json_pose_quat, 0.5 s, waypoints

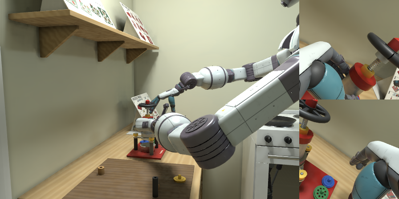R 757 -314 195, 17 4 -98, 96 22 17, 119, tips 21 -14 152, 30 130 154, 6 130 154. L 781 -124 153, 22 -91 -35, -97 -23 0, 42, tips 21 -25 153, 29 -87 155, 5 -88 155. Base. Camera 281 1089 457, 37 -92 -12, -93 -37 -1
{"right": {"position": [0.757, -0.314, 0.195], "rotation": [0.054, 0.622, 0.778, 0.068], "gripper": 0.119, "thumb": [0.021, -0.014, 0.152], "index": [0.030, 0.130, 0.154], "middle": [0.006, 0.130, 0.154]}, "left": {"position": [0.781, -0.124, 0.153], "rotation": [0.352, 0.645, -0.510, 0.447], "gripper": 0.042, "thumb": [0.021, -0.025, 0.153], "index": [0.029, -0.087, 0.155], "middle": [0.005, -0.088, 0.155]}, "base": [0.000, 0.000, 0.000]}

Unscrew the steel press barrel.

{"right": {"position": [0.756, -0.314, 0.195], "rotation": [0.052, 0.625, 0.776, 0.066], "thumb": [0.021, -0.013, 0.152]}, "left": {"position": [0.779, -0.126, 0.157], "rotation": [0.266, 0.725, -0.381, 0.508], "gripper": 0.027, "thumb": [0.025, -0.059, 0.144], "index": [0.029, -0.064, 0.148], "middle": [0.006, -0.076, 0.151]}}
